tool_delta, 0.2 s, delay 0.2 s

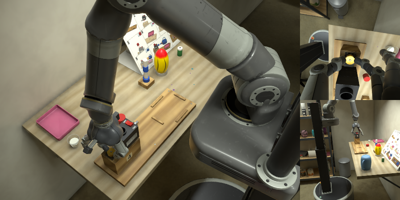R -165 921 542, 0 100 1, -83 0 55, 22, tips 0 -24 175, 30 95 176, 0 22 177, -30 94 177. Base. Camera 1056, -2 77 64, 100 3 0

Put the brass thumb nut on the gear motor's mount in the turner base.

R501500501500500560504t500497500i500500500m500503500r500501499 B500500500
